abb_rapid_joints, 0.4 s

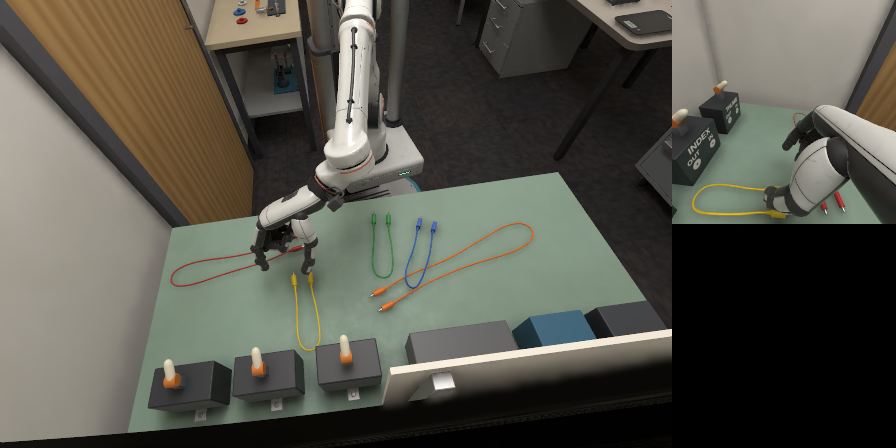R joints 22 3 110 -72 61 112, 555 -361 101, 43 -25 -87, -37 -93 8, 47, tips 22 19 176, 22 113 178, 9 62 105, -14 57 93, -30 56 84. Torso joints 287. Base. Camera 927 -283 748, -56 8 -82, 27 96 -9
MoveAbsJ [22.0,2.7,109.8,-72.2,61.3,111.9], vmax, fine, tool0;
g_MoveTo 47.1;
Set_thumb [21.8,19.2,176.4];
Set_index [21.6,113.3,178.0];
Set_middle [8.6,61.9,105.3];
Set_ring [-14.0,57.0,93.5];
Set_little [-29.8,55.6,84.3];
Set_torso [287.1];
Set_base [0.0,0.0,0.0];

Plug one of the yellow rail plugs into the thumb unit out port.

MoveAbsJ [30.7,1.4,109.8,-46.8,34.8,80.5], vmax, fine, tool0;
g_MoveTo 48.4;
Set_thumb [21.7,18.4,176.4];
Set_index [21.6,114.3,177.9];
Set_middle [8.6,62.1,105.5];
Set_ring [-14.2,57.7,93.4];
Set_little [-29.3,55.7,84.5];
